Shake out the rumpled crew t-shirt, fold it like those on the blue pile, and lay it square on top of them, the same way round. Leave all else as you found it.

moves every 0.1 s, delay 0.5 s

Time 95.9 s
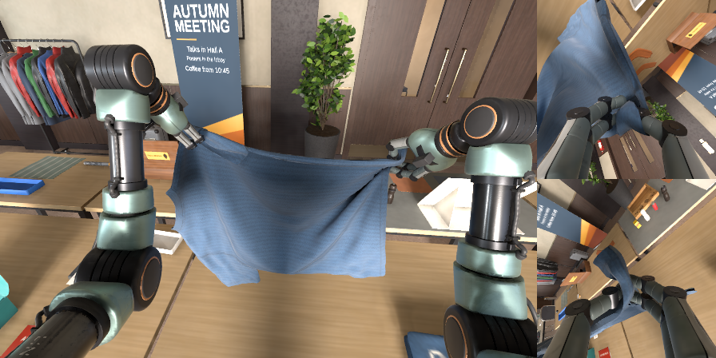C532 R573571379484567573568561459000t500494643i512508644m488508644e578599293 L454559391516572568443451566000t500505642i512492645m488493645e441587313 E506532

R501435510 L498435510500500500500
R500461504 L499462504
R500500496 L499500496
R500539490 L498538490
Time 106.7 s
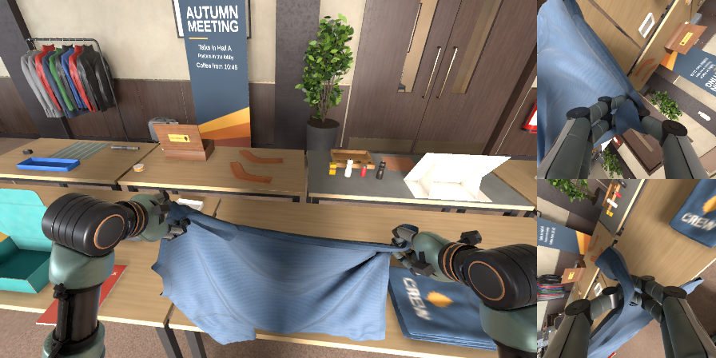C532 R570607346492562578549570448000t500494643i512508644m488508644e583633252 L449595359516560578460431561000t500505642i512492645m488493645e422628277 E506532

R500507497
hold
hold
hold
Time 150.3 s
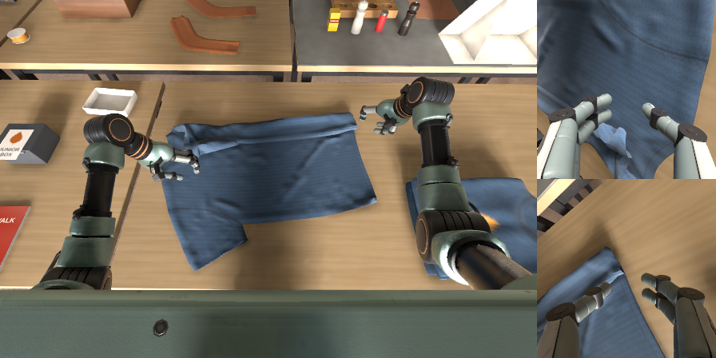C561 R581652386486588544590530469041t500470646i512528647m488529646e581613281 L440657344541590513415543469041t500530646i512472647m488472647e414624259 E500560

R496499494498484492500 L500499492498491503500
R496499493499483494500t500499500 L500499492499492502500t500501500
R494499493499482494500 L500499492499493501500
R494499492498483494500 L500499492499493501500
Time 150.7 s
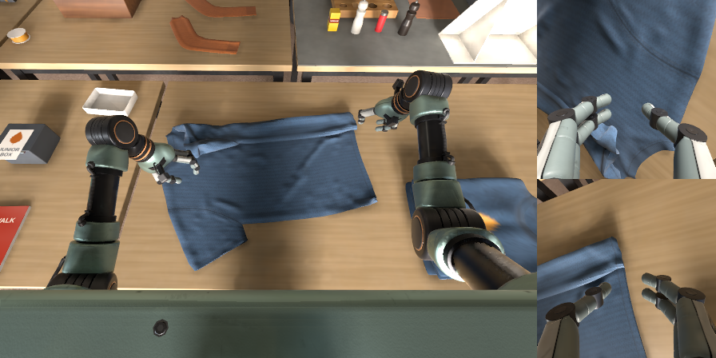C561 R580650384489591540598516490042t500470646i512529647m488529646e579613283 L440655341533593514419536454041t500530646i512471647m488471647e417625257 E500560

R493499492498483494500 L500499492499493502500
R493499493498483494500 L500499492500493502500
R492500492498482494500 L501499492500493502500
R492500492498482495500 L500499492500492502500i500499500
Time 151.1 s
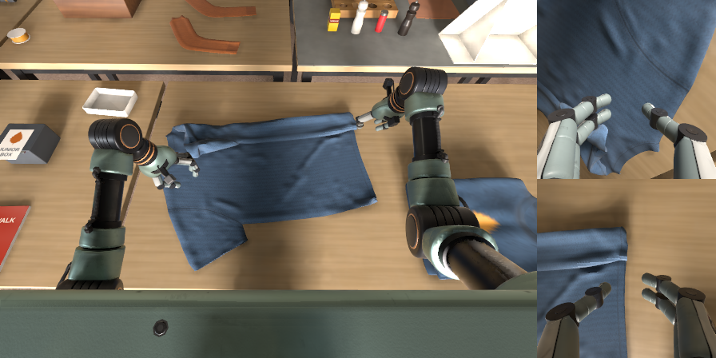C561 R578650381491593535599504514042t500470646i512529647m488529646e577613283 L440655338527595515425530442042t500530646i512471647m488471647e419626254 E500560

R492500492498482495500 L500500492499492501500
R492500493499483494500i500501500m500501500 L500499492499493501500
R492500493499483494500 L500499492499493502500
R493500493498483494500 L500499492500493502500
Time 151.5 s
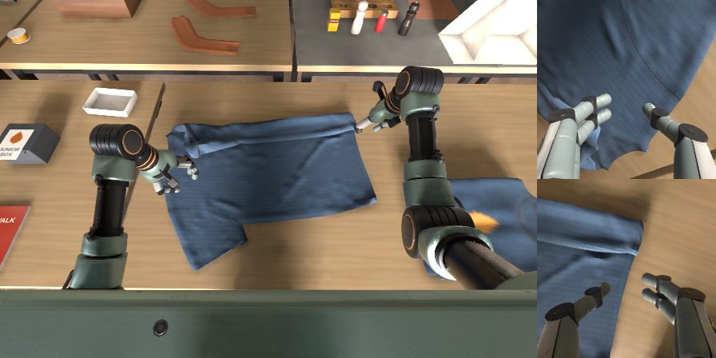C561 R575650378491595530592496539042t500469646i512529647m488529646e575613284 L440655335523596517431528434042t500531646i512471647m488471647e421627251 E500560

R494500493498483494500 L500500492500493502500
R493500494498482494500 L500500493500493501500
R494501494498482495500 L500500493499493501500
R494501495497482496500 L500499493499492502500m500499500
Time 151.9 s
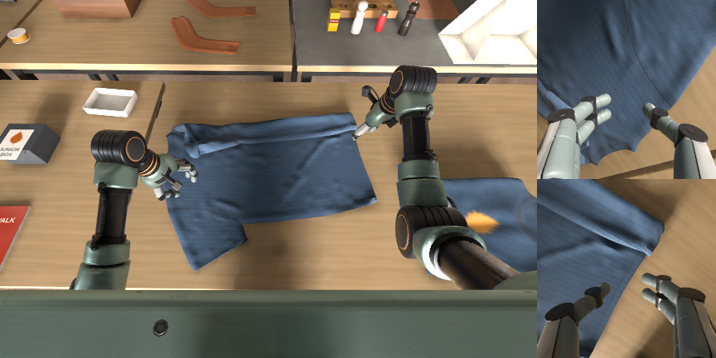C561 R572651376492596525578490562043t500469646i512529647m488529646e572614284 L440655332519597518438526426043t500531646i512470647m488471647e423628248 E500560

R495501495497481497500 L500499492499492502500
R496501495497481497500 L501500492500493502500
R496502495497481496500 L500500492500493502500
R495503495498482496500 L500500493500493502500
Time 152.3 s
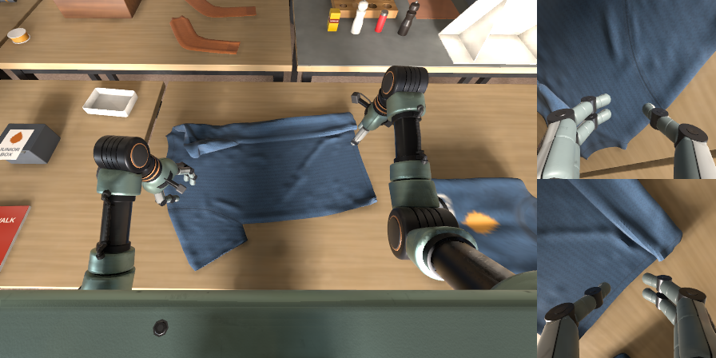C561 R569651373494597521561486578043t500469646i512530647m488530646e569615284 L440655329515597520445524420043t500531646i512470647m488471647e425629244 E500560

R495503495498482497500 L500500493499492501500
R495504495497482497500 L500500492499492501500
R496503496497481496500 L500500492499493502500
R496504496497482496500t500499500i500501500m500501500 L500500493500493502500t500501500i500499500
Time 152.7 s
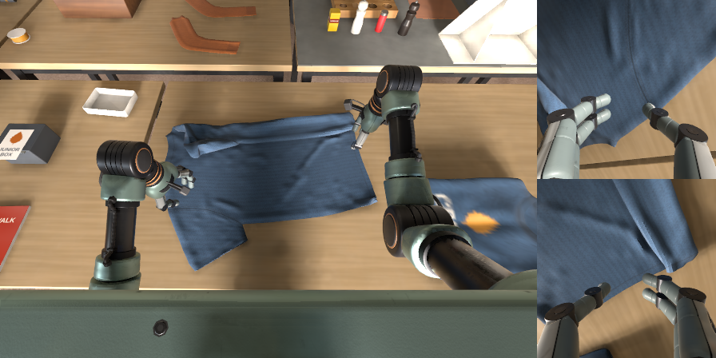C561 R567652371495599515533487594043t500469646i512530647m488530646e567614285 L440656326510598520454522414043t500531646i512470647m488470647e429630241 E500560

R496504497497482497500 L500500493500493502500
R496504497498483497500 L500501493500493502500
R498501498499489498500
L500499498500498500500
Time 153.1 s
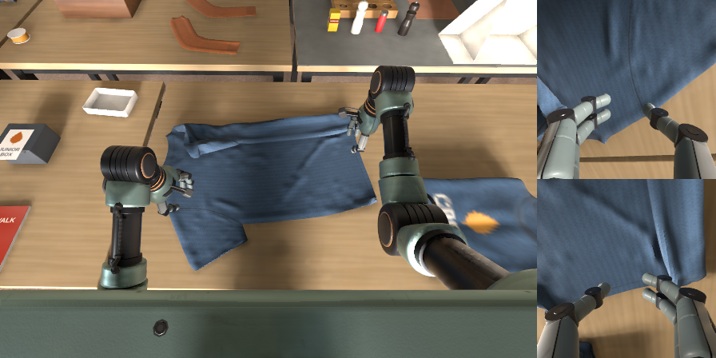C561 R565654369496599510506490599043t500469646i512530647m488530646e565614286 L440656323506598520464521409043t500531646i512470647m488470647e433631239 E500560

R500499499
hold
hold
hold
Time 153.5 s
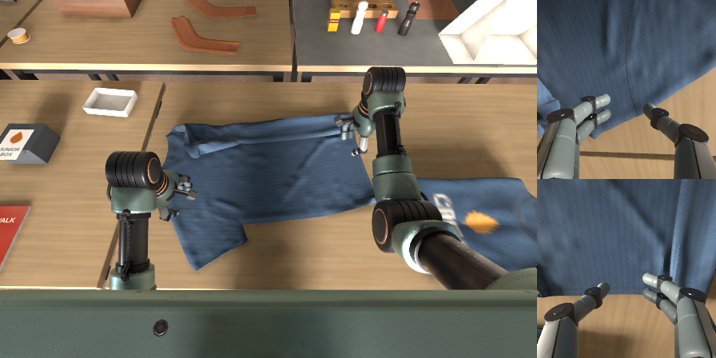C561 R563656368499600506479494598045t500469646i512530647m488530646e562613287 L439656321501598520473519406044t500531646i512470647m488470647e438631236 E500560

L500500500
hold
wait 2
B496499500
B486495500
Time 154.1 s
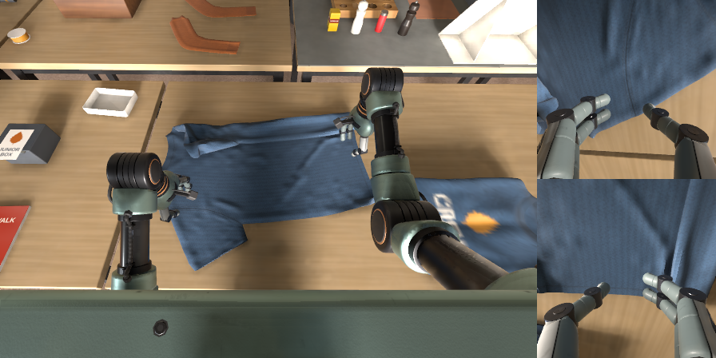C561 R563656368500600505475495597045t500469646i512530647m488530646e562613287 L439656320500598520475519405044t500531646i512470647m488470647e438631236 E500560

R501499498 B472490500
B458485499
B449482499
B446481499
